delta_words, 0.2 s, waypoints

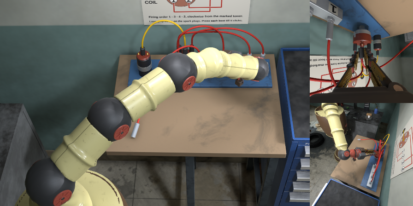R 86 1352 1248, -60 46 66, -72 4 -69, 18. Camera 2455, -6 79 61, 100 7 0

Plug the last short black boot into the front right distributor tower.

R left 21 down 7 away 22 tipaway 5 cw 2 tipleft 7 close 18
